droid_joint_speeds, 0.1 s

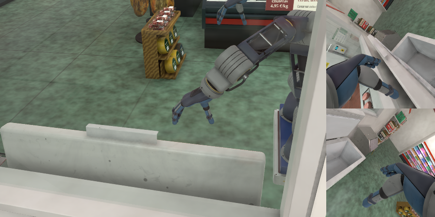R joints -13 -23 -10 102 -6 64 3, 511 -142 1523, 0 0 -100, 100 0 0, 81, tips 13 -10 103, 18 89 104, 3 90 105, -11 90 102. L joints -6 8 -61 93 41 65 -66, 561 413 1432, -1 0 -100, -100 0 1, 81, tips 13 10 103, 18 -89 104, 3 -89 105, -11 -90 102. Torso joints 730. Camera 402 1235 2025, 24 -80 -55, -97 -25 -6

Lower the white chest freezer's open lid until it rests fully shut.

[0.00, 0.00, 0.00, 0.00, 0.00, 0.00, 0.00, 0.00, 0.000, 0.000, 0.000, 0.000, 0.000, 0.000, 0.000, 0.000, 0.000, 0.000, 0.000, 0.000, 0.53, 0.66, 0.28, -0.18, 0.66, 0.00, -0.41, 0.00, 0.000, 0.000, 0.000, 0.000, 0.000, 0.000, 0.000, 0.000, 0.000, 0.000, 0.000, 0.000, 0.000]
